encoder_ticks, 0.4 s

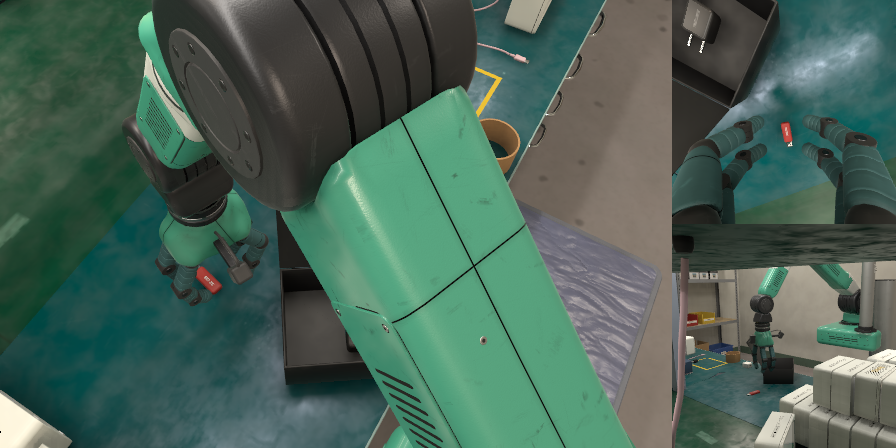R joints -69 45 104 0 31 -88, 233 455 104, 0 0 -100, -92 39 0, 42, tips 19 -29 146, 18 29 146, -18 29 147, -18 -29 147. Torso joints 803. Camera 10 186 765, 46 23 -86, 51 -86 4
1261,2556,3233,2046,2405,1052,42,19,-29,146,18,29,146,-18,29,147,-18,-29,147,803

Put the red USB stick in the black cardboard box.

1257,2633,3140,2054,2419,945,42,19,-29,146,18,29,146,-18,29,146,-18,-29,146,803
